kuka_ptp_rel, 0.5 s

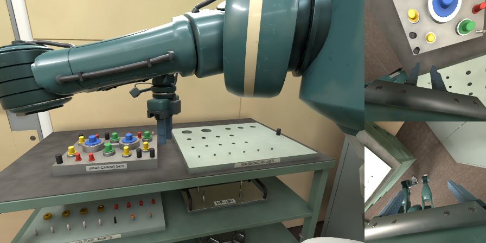R joints 107 53 -83 125 -70 101 -106, 341 -187 249, 0 0 -100, 0 -100 0, 110. L joints 111 121 -113 135 -101 95 -76, 211 442 84, 0 0 -100, 100 -3 0, 28. Torso joints 417. Base. Camera -270 210 292, 90 33 -29, 34 -94 -1

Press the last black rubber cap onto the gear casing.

L: PTP_REL {A1 2.11, A2 -28.29, A3 -8.74, A4 -1.88, A5 4.28, A6 -10.20, A7 21.80}
